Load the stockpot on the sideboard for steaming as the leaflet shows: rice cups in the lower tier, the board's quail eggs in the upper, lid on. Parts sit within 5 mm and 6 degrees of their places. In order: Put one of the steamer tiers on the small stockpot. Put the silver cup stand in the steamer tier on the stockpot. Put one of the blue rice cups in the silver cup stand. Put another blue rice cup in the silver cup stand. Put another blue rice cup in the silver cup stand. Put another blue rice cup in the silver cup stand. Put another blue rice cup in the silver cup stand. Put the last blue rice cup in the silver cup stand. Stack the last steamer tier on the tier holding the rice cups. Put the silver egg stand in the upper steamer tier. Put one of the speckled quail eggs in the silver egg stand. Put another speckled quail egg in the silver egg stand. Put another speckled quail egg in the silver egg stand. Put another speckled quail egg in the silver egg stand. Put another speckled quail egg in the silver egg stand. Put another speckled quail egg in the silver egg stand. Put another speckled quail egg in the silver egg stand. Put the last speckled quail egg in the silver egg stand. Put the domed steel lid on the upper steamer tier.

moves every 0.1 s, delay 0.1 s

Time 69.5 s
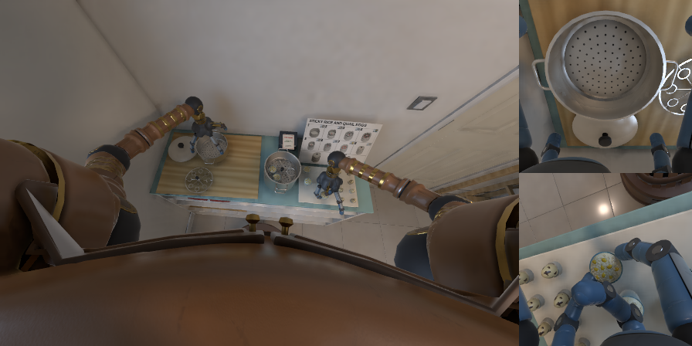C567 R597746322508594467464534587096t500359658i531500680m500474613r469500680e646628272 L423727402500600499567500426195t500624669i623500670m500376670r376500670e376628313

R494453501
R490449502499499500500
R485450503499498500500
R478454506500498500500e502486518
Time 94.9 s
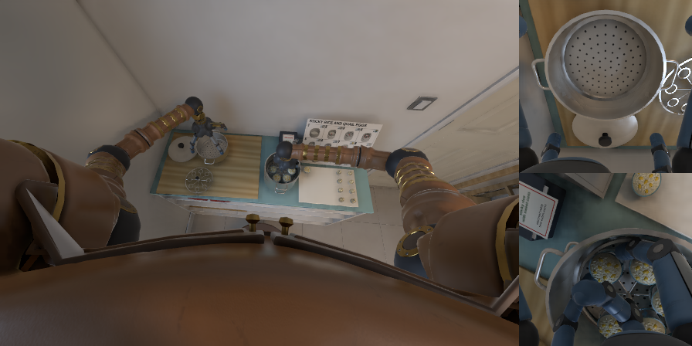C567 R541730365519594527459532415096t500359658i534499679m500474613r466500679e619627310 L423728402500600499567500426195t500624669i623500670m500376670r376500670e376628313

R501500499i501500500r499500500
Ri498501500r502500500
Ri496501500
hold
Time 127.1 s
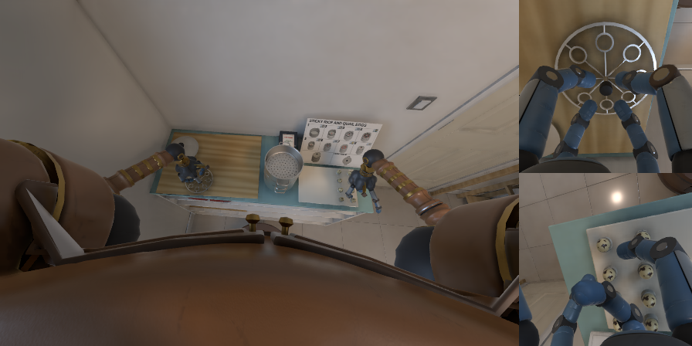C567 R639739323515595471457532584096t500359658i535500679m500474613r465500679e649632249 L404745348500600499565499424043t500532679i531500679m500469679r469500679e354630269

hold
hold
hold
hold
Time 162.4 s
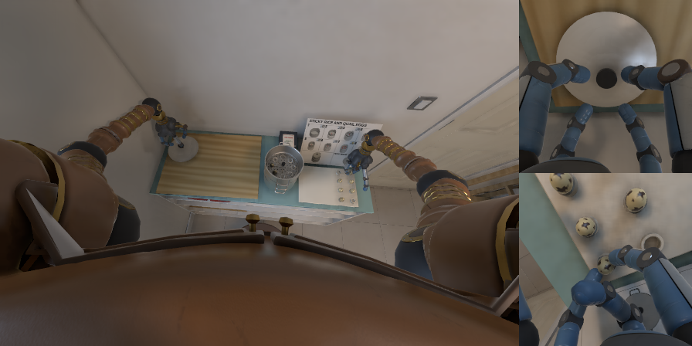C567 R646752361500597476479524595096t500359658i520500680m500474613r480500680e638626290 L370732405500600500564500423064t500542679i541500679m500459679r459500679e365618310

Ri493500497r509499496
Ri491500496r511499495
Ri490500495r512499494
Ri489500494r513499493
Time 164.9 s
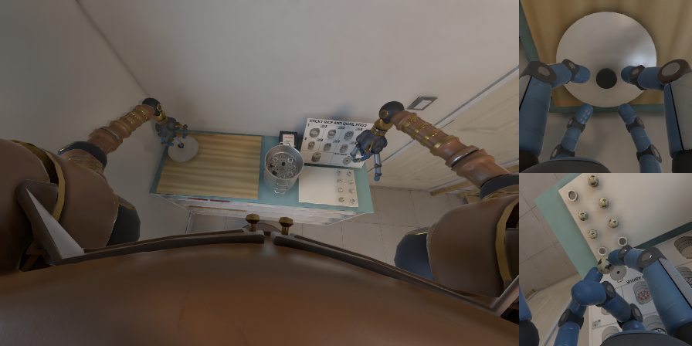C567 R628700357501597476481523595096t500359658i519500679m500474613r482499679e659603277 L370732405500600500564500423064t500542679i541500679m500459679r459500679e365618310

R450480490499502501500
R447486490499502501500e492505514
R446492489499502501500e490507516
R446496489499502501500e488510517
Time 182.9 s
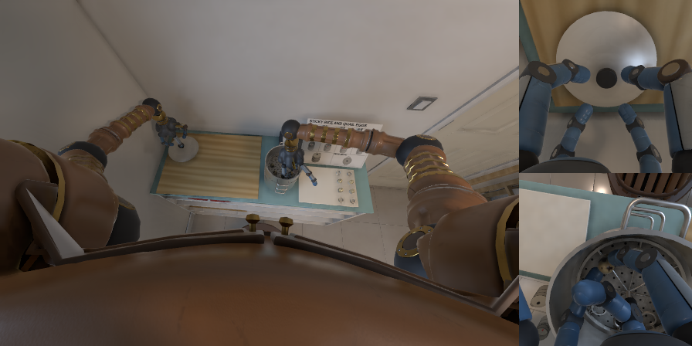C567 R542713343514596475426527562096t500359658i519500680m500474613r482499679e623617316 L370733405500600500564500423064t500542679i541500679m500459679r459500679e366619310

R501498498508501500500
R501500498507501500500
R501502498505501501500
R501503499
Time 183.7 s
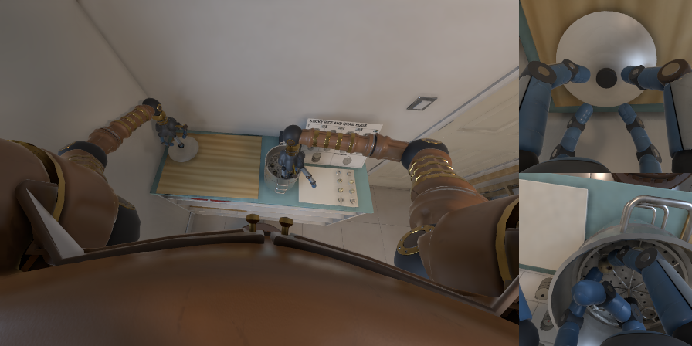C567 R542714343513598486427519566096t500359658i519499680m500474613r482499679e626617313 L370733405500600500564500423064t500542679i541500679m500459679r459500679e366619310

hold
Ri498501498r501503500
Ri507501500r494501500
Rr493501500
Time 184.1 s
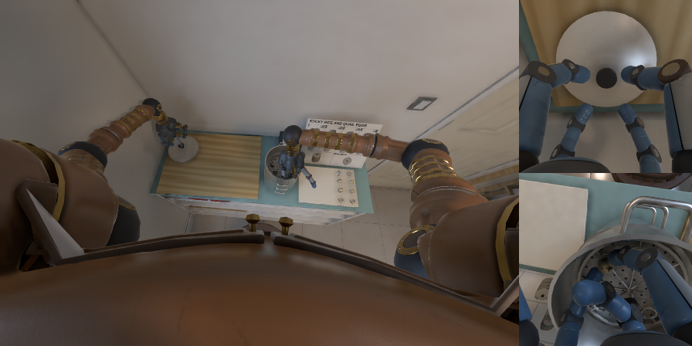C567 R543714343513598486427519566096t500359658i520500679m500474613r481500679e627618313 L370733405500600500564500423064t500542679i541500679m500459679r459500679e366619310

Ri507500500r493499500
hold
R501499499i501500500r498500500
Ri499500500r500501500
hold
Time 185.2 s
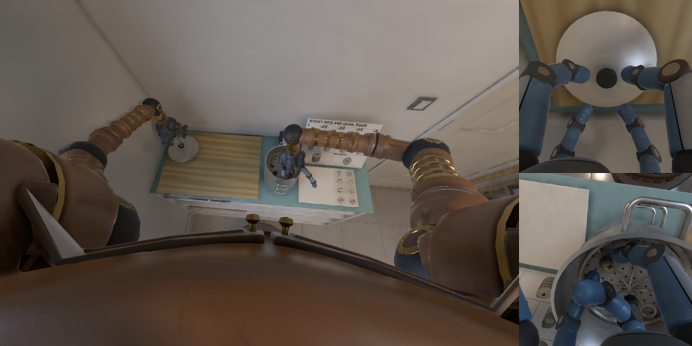C567 R543711343513598486427519566096t500359658i525500679m500474613r475500679e627617313 L370733405500600500564500423064t500542679i541500679m500459679r459500679e366619310

R511458497
R527466496499500500500
R542479495498500499500
R550490494
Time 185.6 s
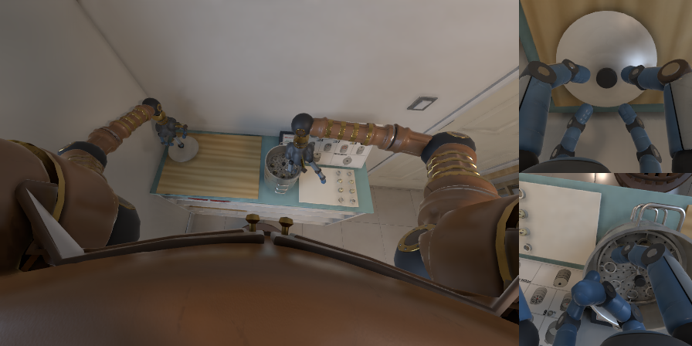C567 R551696342513598486427519566096t500359658i525500679m500474613r475500679e635608312 L370733405500600500564500423064t500542679i541500679m500459679r459500679e366618309

R551497494498499500500e530484474
R552500495e528483474
R552501495498500499500
R551502494
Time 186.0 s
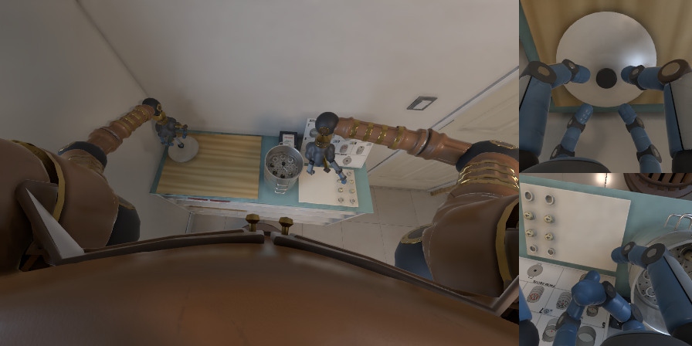C567 R573694341513598484427520565096t500359658i525500679m500474613r475500679e648601300 L370732405500600500564500423064t500542679i541500679m500459679r459500679e365618310

R550504494
R550509495499500499500
R550513495e514490478
R548518495499499500500
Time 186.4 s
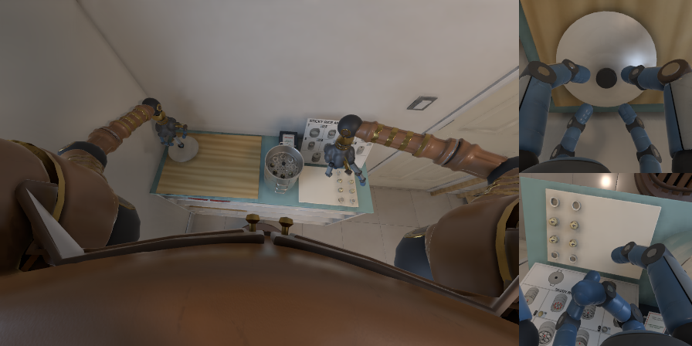C567 R597698339514597482427522564096t500359658i525500679m500474613r475500679e660595284 L370732405500600500564500423064t500542679i541500679m500459679r459500679e365619310

R545524495499499500500
R539530495499500499500
R534536496
R526541497
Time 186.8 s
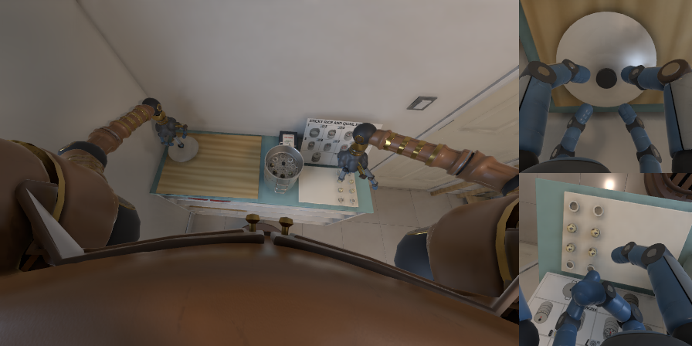C567 R615712337514597480426524564096t500359658i525500679m500474613r475500679e662597276 L370732406500600500564500423064t500542679i541500679m500459679r459500679e365619310

R519545497e492520501
R512547497
R507545498
R502536499
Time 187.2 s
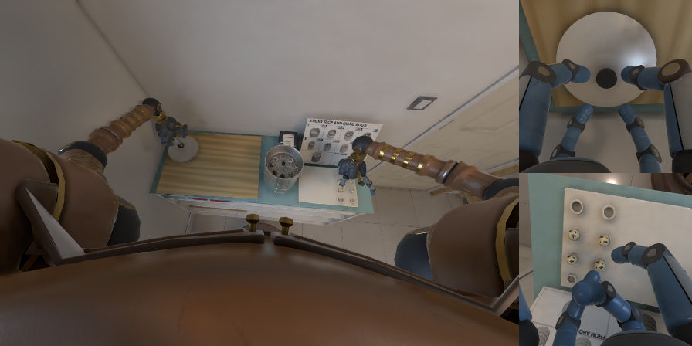C567 R621732337515597480427524564096t500359658i525500679m500474613r475500679e658607276 L370732405500600500564500423064t500542679i541500679m500459679r459500679e365618310

R500525499
R499512499
hold
R499499499500500500500
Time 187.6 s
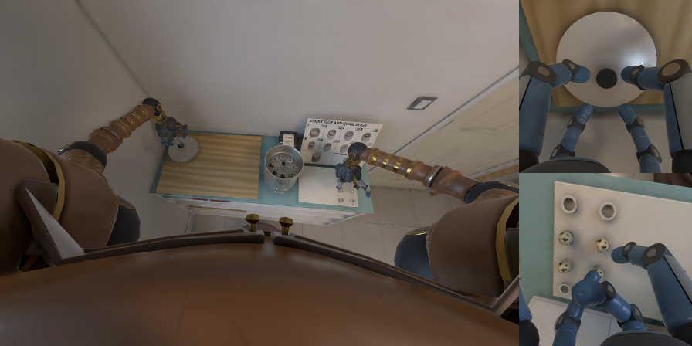C567 R621739337515597481427524564096t500359658i525500679m500474613r475500679e656611276 L370732405500600500564500423064t500542679i541500679m500459679r459500679e365618310

hold
hold
R503509497500499500500
R506518494
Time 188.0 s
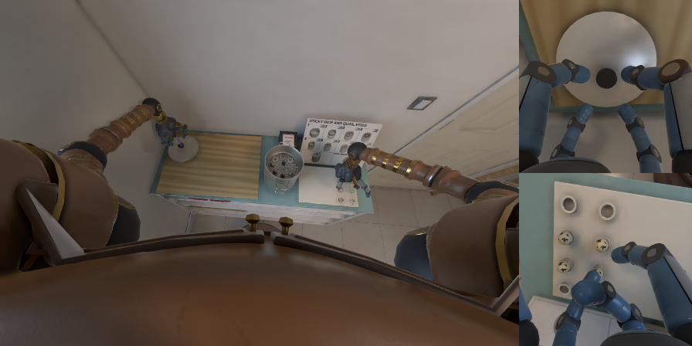C567 R622740336515597480426524563096t500359658i525500679m500474613r475500679e655612276 L370732405500600500564500423064t500542679i541500679m500459679r459500679e365618310

R508524491
R510525490e494511499
R508521492e494508501
R505513495
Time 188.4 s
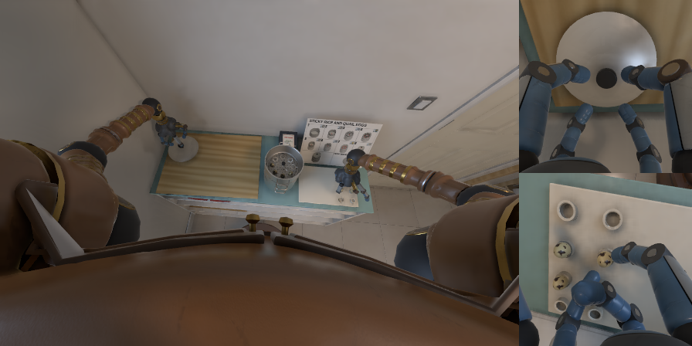C567 R625750333515597480426524563096t500359658i525500679m500474613r475500679e654616275 L370732405500600500564500423064t500542679i541500679m500459679r459500679e365619310

R502506497
hold
hold
hold
Ri493500500r507500500
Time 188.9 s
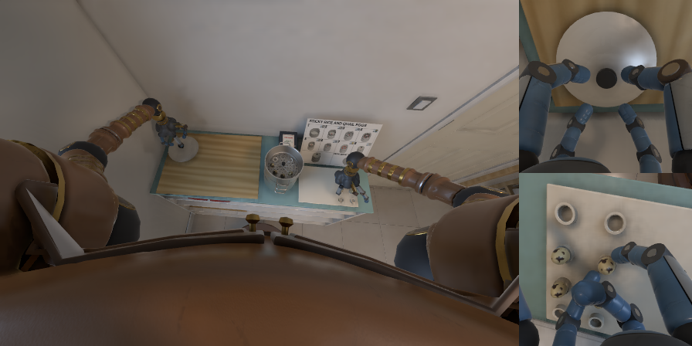C567 R626753333515597480426524563096t500359658i525500679m500474613r475500679e653618275 L370733405500600500564500423064t500542679i541500679m500459679r459500679e365619310

hold
Rr507500500
hold
Ri495500498r505500499
Ri492501497r507500498
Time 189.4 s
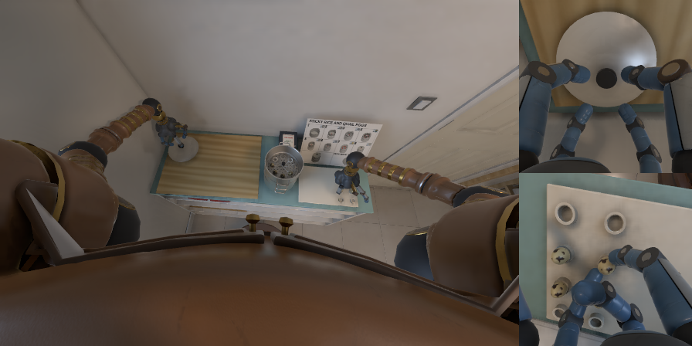C567 R626753333515597480426524563096t500359658i520500680m500474613r480500680e653618275 L370733405500600500564500423064t500542679i541500679m500459679r459500679e365619310

Ri490501495r508499497
Ri489501494r510499496
Ri488501493r511499494
Ri487501493
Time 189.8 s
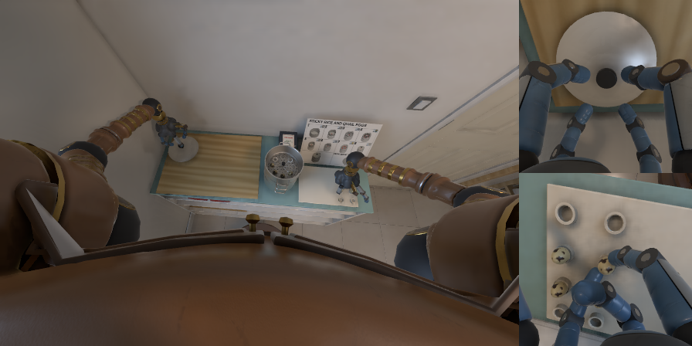C567 R626753333515597480426524563096t500359658i519500680m500474613r481500680e653618275 L370733406500600500564500423064t500542679i541500679m500459679r459500679e365619310

hold
hold
R501499499
R501498499
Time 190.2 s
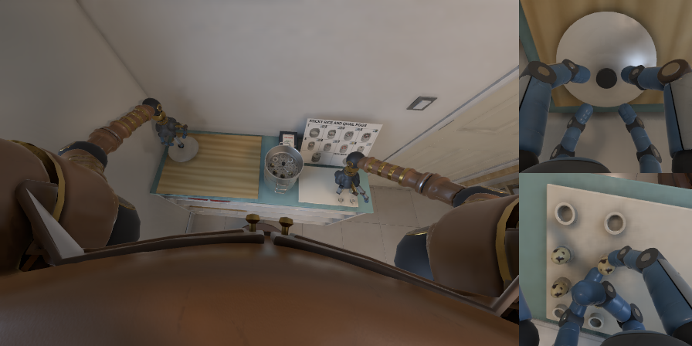C567 R626753333515597480426524563096t500359658i518500679m500474613r481500680e653618275 L370733406500600500564500423064t500542679i541500679m500459679r459500679e365619310

R500497499
R500496499
R500494499
R500491499
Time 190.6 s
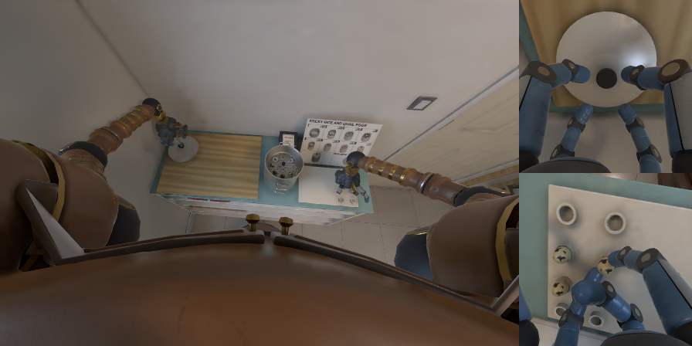C567 R626751333515597480426524563096t500359658i518501679m500474613r481499680e653617274 L370733405500600500564500423064t500542679i541500679m500459679r459500679e365619310

R500483499
R500475499
R500464499
R499455499
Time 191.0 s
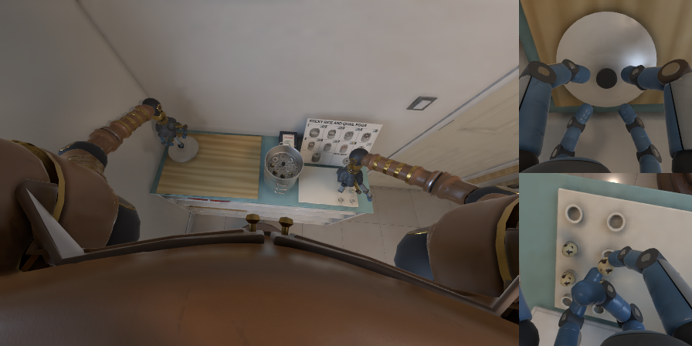C567 R626740333515597481426524563096t500359658i518501679m500474613r481499680e657611272 L370733405500600500564500423064t500542679i541500679m500459679r459500679e365619310

R496450500500499500500e514470501
R493450501500498500500
R489450502499496500500
R484451504499495501500
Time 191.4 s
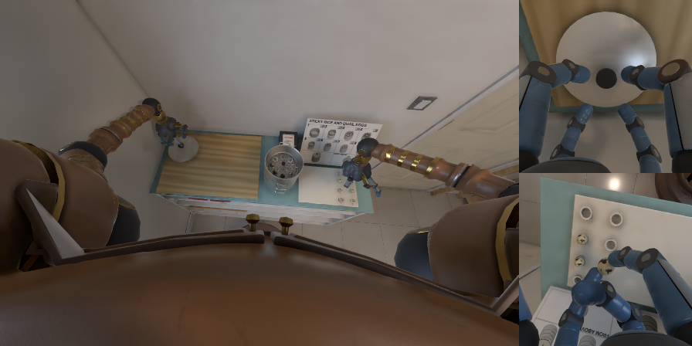C567 R623718333516597482424524560096t500359658i518501679m500474613r481499680e663597272 L370732406500600500564500423064t500542679i541500679m500459679r459500679e365619310

R478455505499494501500
R473458506499493500500e499480521
R466463508499491500500e495483528
R460470510499489500500e490490533
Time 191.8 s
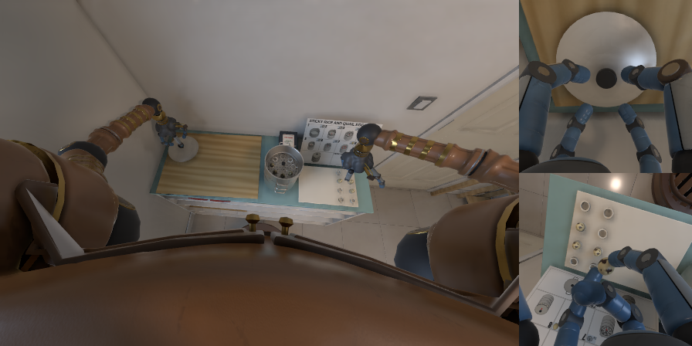C567 R611700336518597483418524552096t500359658i518501679m500474613r481499680e664588278 L370732406500600500564500423064t500542679i541500679m500459679r459500679e365619310

R456478511499488500500e486495537
R453484511500487501500e481499540
R451490511500486501500e478502541
R451495511500486500500
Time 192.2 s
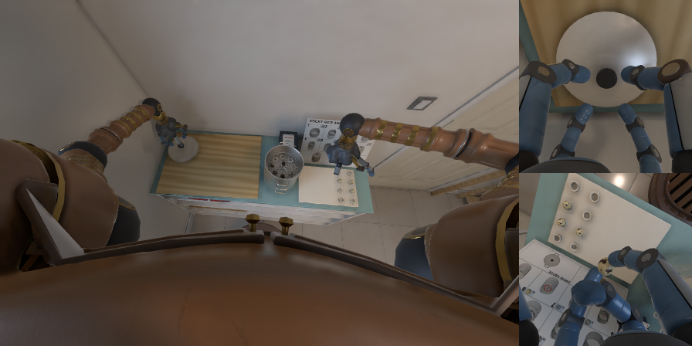C567 R591692342521597487409524534096t500359658i518501679m500474613r481499680e657587294 L370732405500600500564500423064t500542679i541500679m500459679r459500679e365619310

R451498511500486500500
R451500512500486501500
R451501512500487501500
R451501511500487500500e463506539
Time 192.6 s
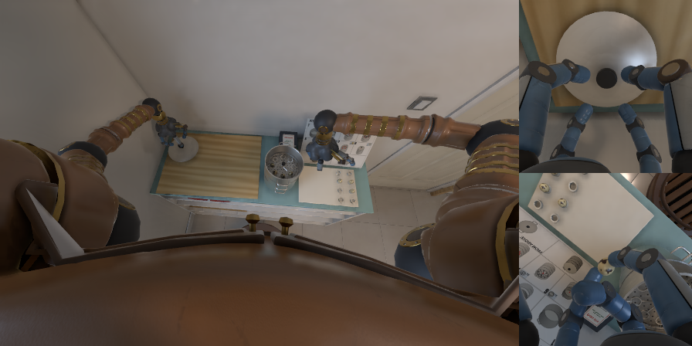C567 R572692346523597491404524517096t500359658i518501679m500474613r481499680e647590307 L370733405500600500564500423064t500542679i541500679m500459679r459500679e365619310

R452502511501486500500e461504538
R455503510501487501500e463505532
R466505507500490501500
R479506504500494501500
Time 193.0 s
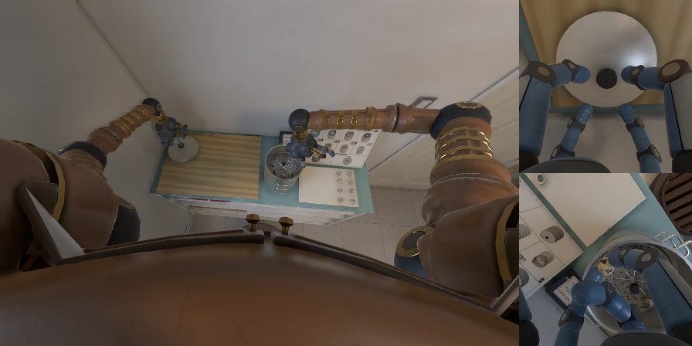C567 R552693351524597495403524498096t500359658i518501679m500474613r481499680e631592323 L370732405500600500564500423064t500542679i541500679m500459679r459500679e366618309

R491504501501497501500
hold
hold
hold
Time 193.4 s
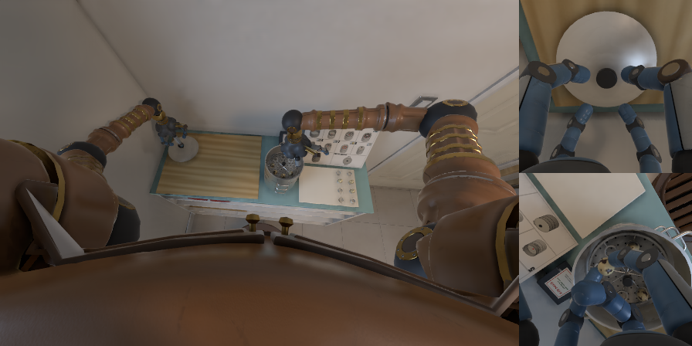C567 R548695352524597497403524494096t500359658i518501679m500474613r481499680e626594326 L370732405500600500564500423064t500542679i541500679m500459679r459500679e365618309

R501508499501500499500
R501518499503500499500
R501527499503500499500
R501532499
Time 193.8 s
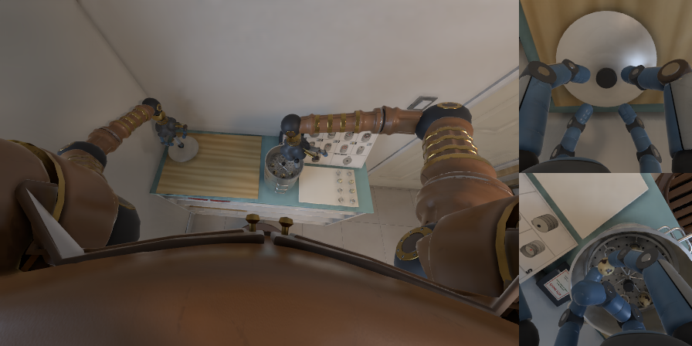C567 R548700353525597499403525495096t500359658i518501679m500474613r481499680e625596326 L370732405500600500564500423064t500542679i541500679m500459679r459500679e365618309

R501529498501500500500
R501521499
R501514498e494505501
R501509499
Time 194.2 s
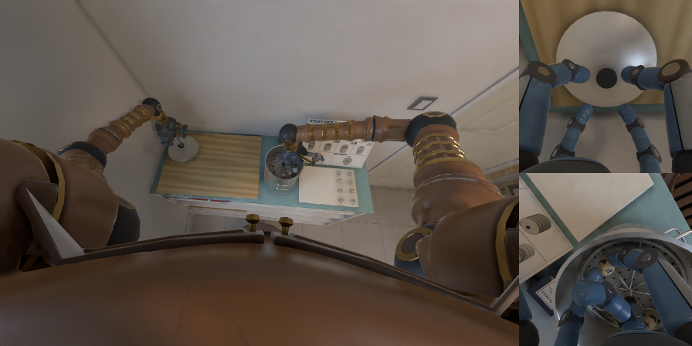C567 R548712353526597499404526495096t500359658i518501679m500474613r481499680e622603325 L370732405500600500564500423064t500542679i541500679m500459679r459500679e365618309

R501504499
R501501498
hold
hold
hold
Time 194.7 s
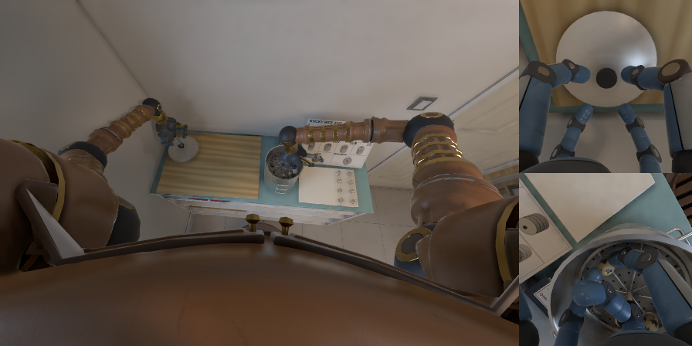C567 R548714353526597500403526495096t500359658i518501679m500474613r481499680e622604325 L370733405500600500564500423064t500542679i541500679m500459679r459500679e366619309

hold
Ri507500500r496500500
Rr493500500
Ri507500500r493500500
Ri506500501
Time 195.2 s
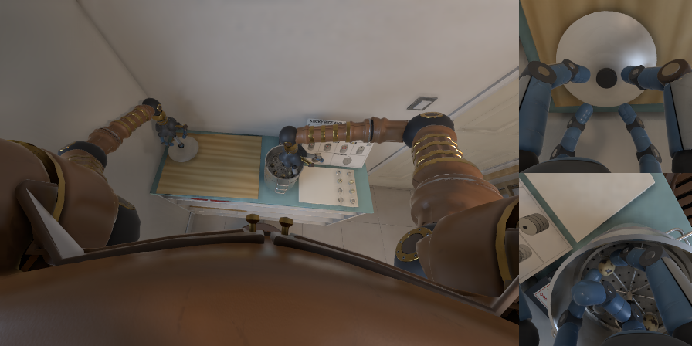C567 R548714353526597500403526495096t500359658i523501679m500474613r476499680e622604325 L370733405500600500564500423064t500542679i541500679m500459679r459500679e366619309

Ri502499500r499500500
Ri500499500r501501499
hold
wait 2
R501488499
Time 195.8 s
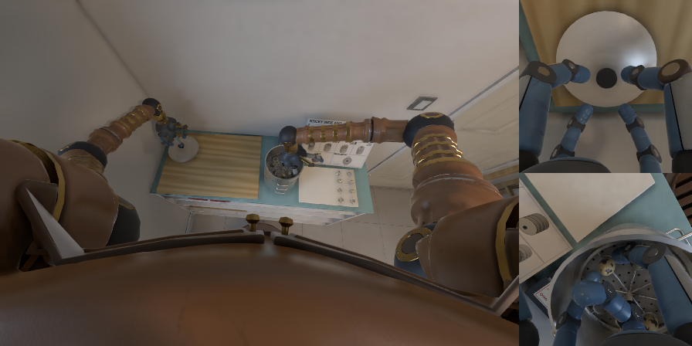C567 R548714353526597500403526495096t500359658i525500679m500474613r475500679e622604325 L370733405500600500564500423064t500542679i541500679m500459679r459500679e366619309

R501474499
R502461498
R506455497500498500500
R523466492499492500500e521472495
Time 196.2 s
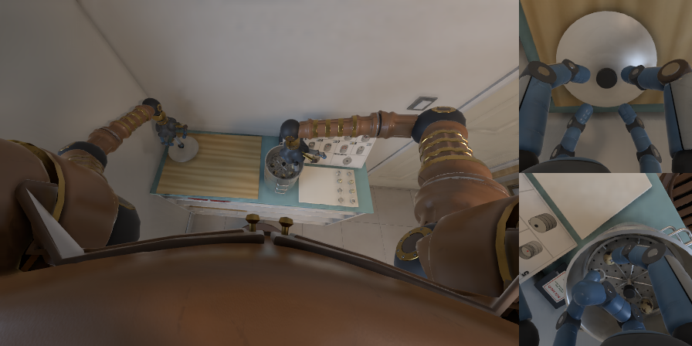C567 R549699352525597501403525494096t500359658i525500679m500474613r475500679e626596325 L370733405500600500564500423064t500542679i541500679m500459679r459500679e366619309

R541483487499487500500e533471484
R551494483499484500500
R553498482499483500500
R552499482499483500500
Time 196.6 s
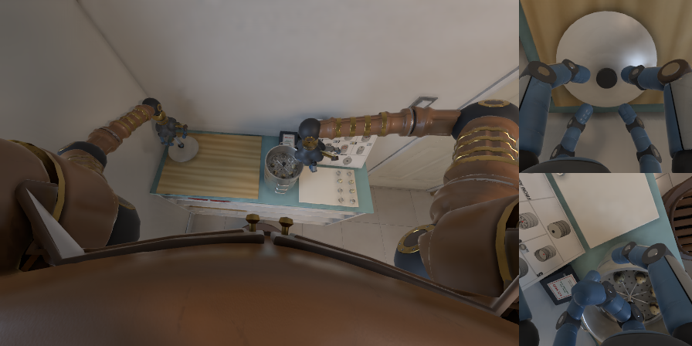C567 R568694347525597506408525471096t500359658i525500679m500474613r475500679e642584315 L370732405500600500564500423064t500542679i541500679m500459679r459500679e365618309

R551499482499482500500
R551499483499482500500e531469466
R552500483499483500500e528468465
R552500483499483500500e525468464
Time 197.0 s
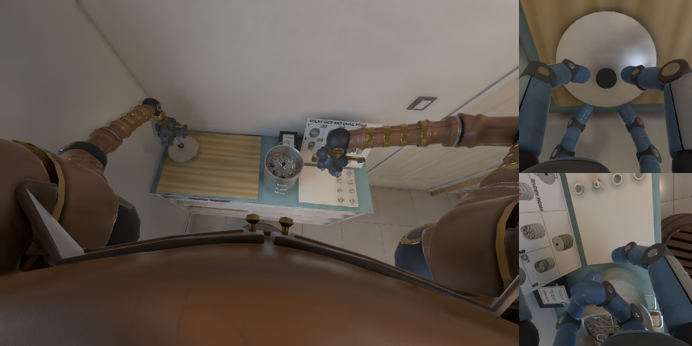C567 R590694340523597511419525447096t500359658i525500679m500474613r475500679e657570299 L370732405500600500564500423064t500542679i541500679m500459679r459500679e365619310

R552499482500483500500e522471461
R552499482500483500500e525479451
R551500482499483500500e525491441
R551501483499483500500e522502433
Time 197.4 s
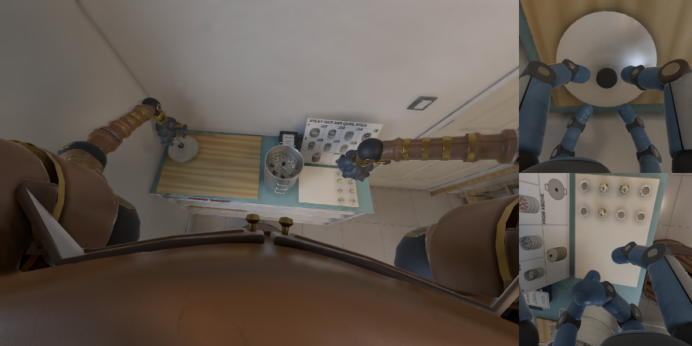C567 R610694334520597515434524429096t500359658i525500679m500474613r475500679e665561284 L370732405500600500564500423064t500542679i541500679m500459679r459500679e365618310

R551503483500483500500e518506430
R548511484500484500500e512510439
R544521486500485500500e506516452
R534534489501488500500e502523470
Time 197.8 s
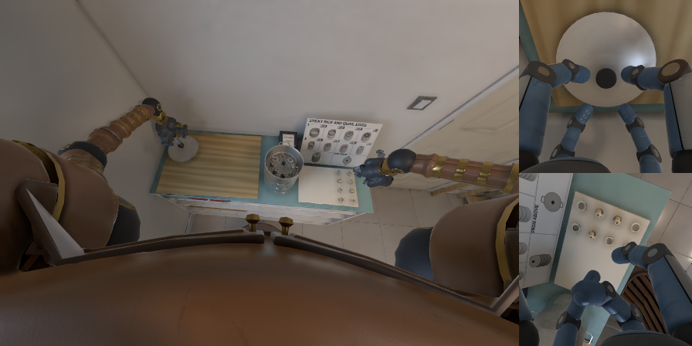C567 R634700328515597519456523413096t500359658i525500679m500474613r475500679e673565251 L370732406500600500564500423064t500542679i541500679m500459679r459500679e365619311

R525543491501492499500e499529487
R513549495500496499500
R504550498
R500552498501500500500e492547502
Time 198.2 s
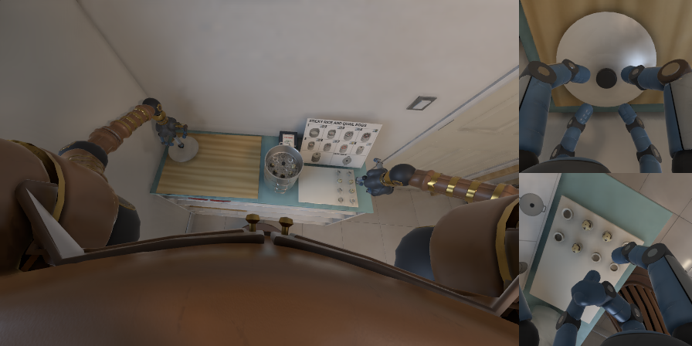C567 R641721326513597520463523410096t500359658i525500679m500474613r475500679e672579249 L370733406500600500564500423064t500542679i541500679m500459679r459500679e365619311

R499549498e489554490
R498538498e489545489
R498526499501500499500e491529498
R499513499e495514502
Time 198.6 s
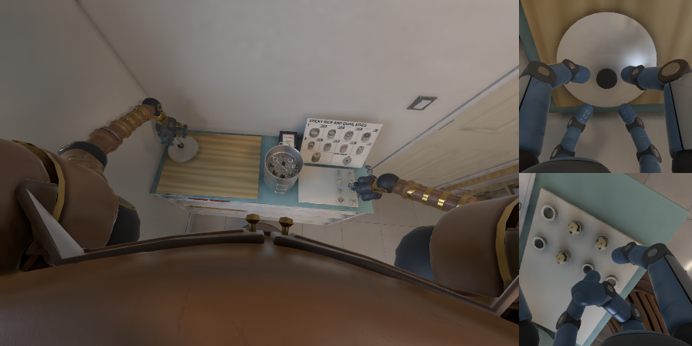C567 R641738325513597520463524410096t500359658i525500679m500474613r475500679e668597246 L370732406500600500564500423064t500542679i541500679m500459679r459500679e365619310

R499504500e498506502
hold
hold
hold
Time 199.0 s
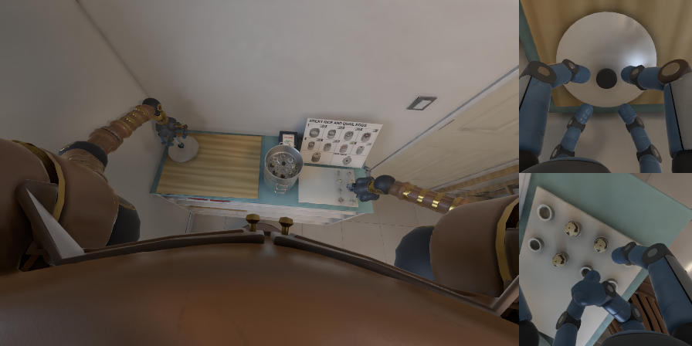C567 R641739325514597520463524410096t500359658i525500679m500474613r475500679e668598245 L370732406500600500564500423064t500542679i541500679m500459679r459500679e365619310

hold
R502508503e496512499
R504517507500499500500e491524497
R504524509e490525504
R505526510e490521512
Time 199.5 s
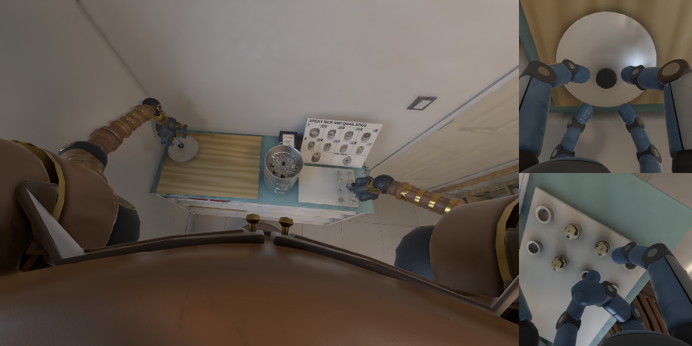C567 R642744328513597520464524410096t500359658i525500679m500474613r475500679e665605245 L370732406500600500564500423064t500542679i541500679m500459679r459500679e365619311

R503521508e491519509
R502512505e492517502
R501505501
hold
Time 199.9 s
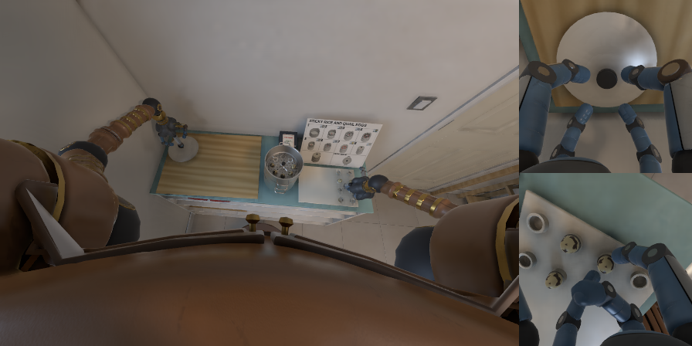C567 R643752331513597520464524410096t500359658i525500679m500474613r475500679e662611246 L370732406500600500564500423064t500542679i541500679m500459679r459500679e365619310

hold
hold
Ri493500500r507500500
hold
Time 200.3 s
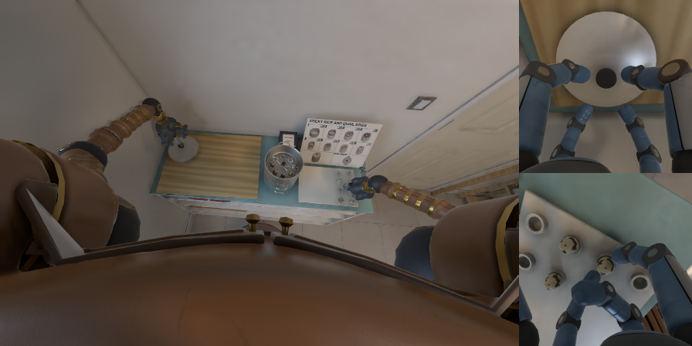C567 R643753331514597521464524410096t500359658i525500679m500474613r476500679e662612246 L370732406500600500564500423064t500542679i541500679m500459679r459500679e365619311

Ri493500500
Rr505500499
Ri496500499r507500498
Ri494499498r509500497
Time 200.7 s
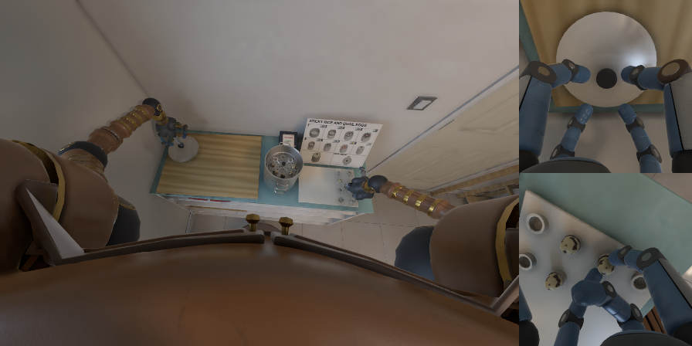C567 R643752331514597521464524410096t500359658i519500680m500474613r480500680e662612246 L370732406500600500564500423064t500542679i541500679m500459679r459500679e365619310

Ri493499497r511499496
Ri491499496r512499494
Ri490500494r512500493
Ri489500494r511500494
hold
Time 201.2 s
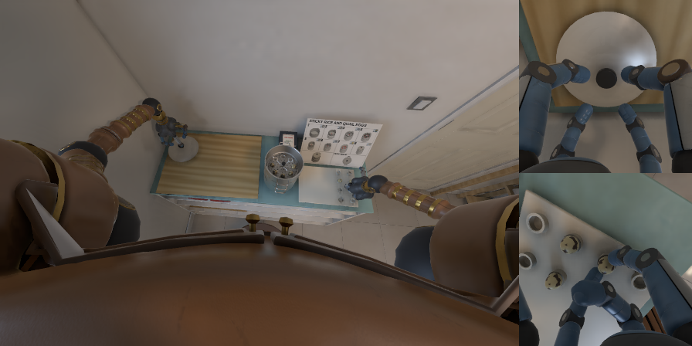C567 R643752331514597521464524410096t500359658i519500680m500474613r481500680e662612246 L370732406500600500564500423064t500542679i541500679m500459679r459500679e365619310

hold
R500499499
R500498500
R500497500
R500496499
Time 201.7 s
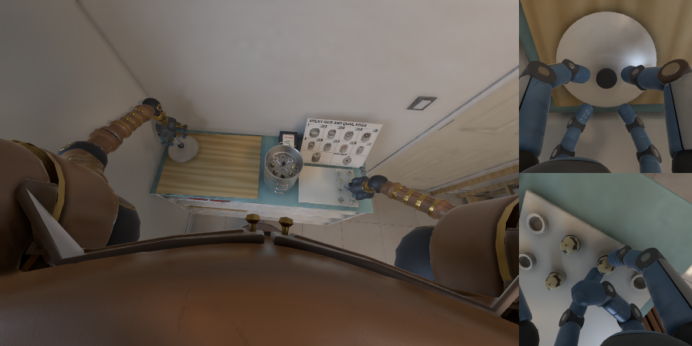C567 R643752331514597521464524410096t500359658i518500679m500474613r481500680e662611246 L370732406500600500564500423064t500542679i541500679m500459679r459500679e365619310

R500494499
R500490499
R499482499
R499473499
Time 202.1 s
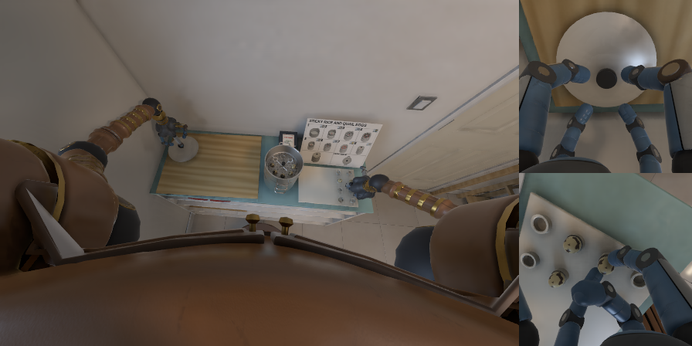C567 R643749331514597521464524410096t500359658i519500679m500474613r481500680e664608246 L370732406500600500564500423064t500542679i541500679m500459679r459500679e365619310

R499460499e511474496
R497451500e512469495
R494447502e512466497
R489447503500501501500e510468501
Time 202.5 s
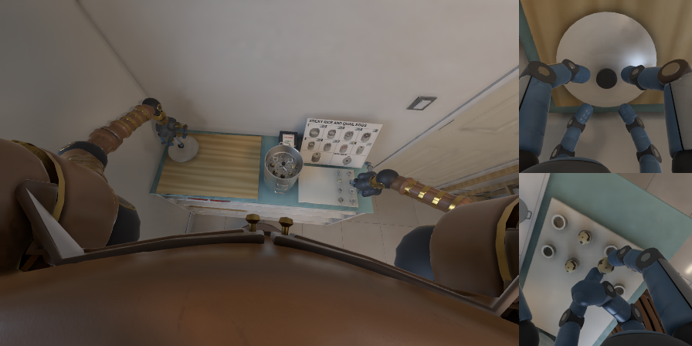C567 R642730331514597521464525410096t500359658i519500679m500474613r481500680e669595242 L370732406500600500564500423064t500542679i541500679m500459679r459500679e365619310

R483448505499502500500e508472505
R477450507499502500500
R470456510499503500500
R464461512500504500500
